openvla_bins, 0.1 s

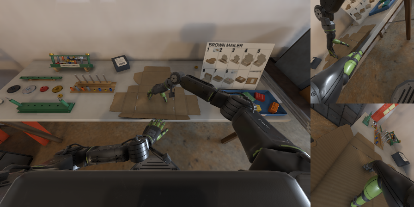R 14 -28 722, 1 57 82, -98 -14 11, 96, tips 15 -12 123, 21 106 124, 4 106 126, -13 107 122, -28 104 102. L 1 192 578, 2 55 84, -42 77 -49, 30, tips 56 -104 74, 27 -143 97, 4 -153 102, -17 -145 97, -40 -120 88. Base. Head 0 55. Camera 1298, 0 -57 -82

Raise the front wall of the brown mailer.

128 128 128 128 128 128 255 128 128 128 128 128 128 128 128 128 128 128 128 128 128 128 128 122 126 128 128 128 79 128 128 128 128 128 128 128 128 128 128 128 128 128 128 128 128 128 128 128 128
